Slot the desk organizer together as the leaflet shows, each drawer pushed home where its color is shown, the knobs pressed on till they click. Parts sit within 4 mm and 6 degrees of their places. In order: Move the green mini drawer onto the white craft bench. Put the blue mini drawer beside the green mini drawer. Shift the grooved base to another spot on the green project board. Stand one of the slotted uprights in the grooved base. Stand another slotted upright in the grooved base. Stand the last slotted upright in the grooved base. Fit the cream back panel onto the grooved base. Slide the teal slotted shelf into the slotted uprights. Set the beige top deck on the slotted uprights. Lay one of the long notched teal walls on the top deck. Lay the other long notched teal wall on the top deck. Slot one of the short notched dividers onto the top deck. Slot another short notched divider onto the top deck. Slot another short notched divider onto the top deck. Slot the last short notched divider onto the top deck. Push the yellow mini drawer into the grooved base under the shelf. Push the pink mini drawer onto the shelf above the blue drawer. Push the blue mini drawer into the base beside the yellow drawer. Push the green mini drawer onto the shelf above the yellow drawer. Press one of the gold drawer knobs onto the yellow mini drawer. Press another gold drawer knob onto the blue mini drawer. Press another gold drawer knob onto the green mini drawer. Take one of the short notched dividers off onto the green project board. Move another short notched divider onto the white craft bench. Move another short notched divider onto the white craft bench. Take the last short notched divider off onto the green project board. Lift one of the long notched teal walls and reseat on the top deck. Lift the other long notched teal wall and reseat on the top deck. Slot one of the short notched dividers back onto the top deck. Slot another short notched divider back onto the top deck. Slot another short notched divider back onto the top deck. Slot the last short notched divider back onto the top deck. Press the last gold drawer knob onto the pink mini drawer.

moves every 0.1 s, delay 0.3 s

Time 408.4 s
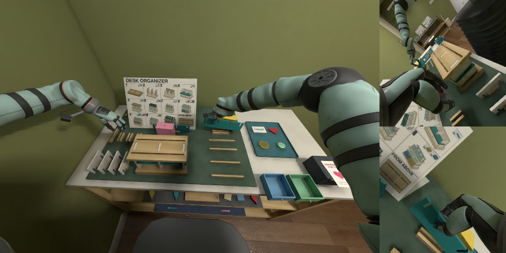C547 R533624374500600501507499600001t513531604i517544605m504544605e569535304 L418606345501600500400501506026t513480604i518442605m503442605e377543280

hold
R501496498500499500500
R500493497
R499487495
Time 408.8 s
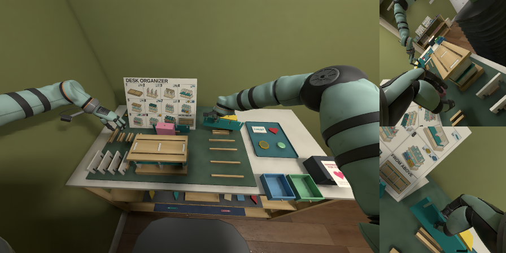C547 R533623375500600500507500600001t513531604i517544605m504544605e569534304 L418606345501600500400501506026t513480604i518442605m503442605e377543280

R499482494501500499500t501514495
R498477491501499498500
R496474489500499498500
R492474488500499498500
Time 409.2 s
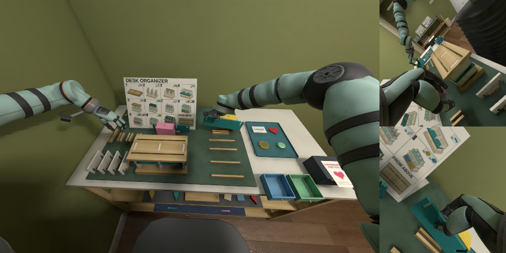C547 R533620374500600501506499600001t513531604i517544605m504544605e569532303 L418606345501600500400501506026t513480604i518442605m503442605e377543280

R488475487
R485477486501499499500
R483479485
R482481484500500498500
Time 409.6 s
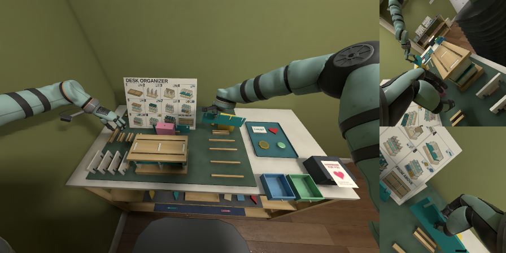C547 R531612371503600502505498600001t513530604i517544605m504544605e569523301 L418606345501600500400501506026t513480604i518442605m503442605e377543280

R481481483500500498500
R481481482
R480482481500499499500
R479484481
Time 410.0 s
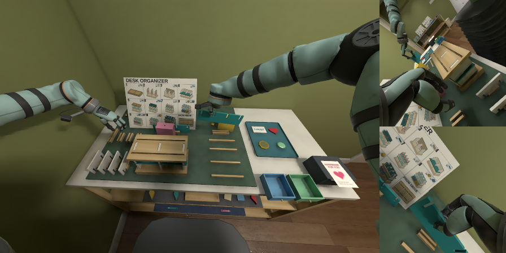C547 R523601364505600503504497600001t513530604i517544605m504544605e565515298 L418606345501600500400501506026t513480604i518442605m503442605e377543281

R479487482500500499500
R478491482
R477493482500499499500
R476495481
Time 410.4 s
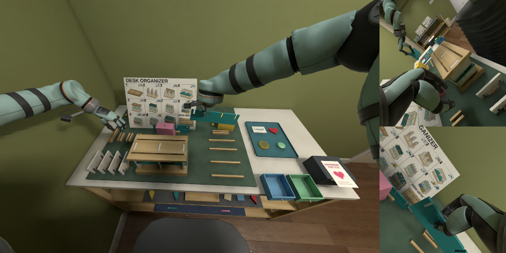C547 R513594357506600503503496600001t513530604i517544605m504544605e560509295 L418606345501600500400501506026t513480604i518442605m503442605e377543281

R476496482
R477497483
R477497483
R480497486
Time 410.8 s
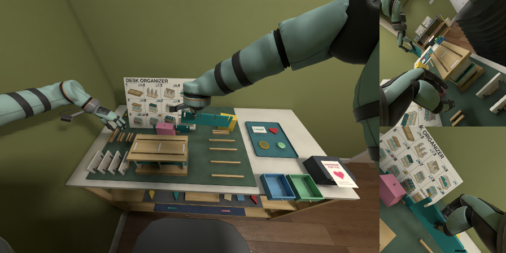C547 R503592349508600504502496600001t513530604i517544605m504544605e553506294 L418606345501600500400501506026t513480604i518442605m503442605e377543281

R484497489501499499500
R489498492
R494499494500500500500
R498499496
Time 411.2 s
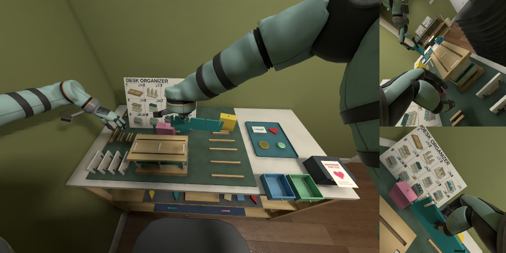C547 R492591343508600504502496600001t513530604i517544605m504544605e545505292 L418606345501600500400501506026t513480604i518442605m503442605e377543281

hold
hold
hold
Re512514511
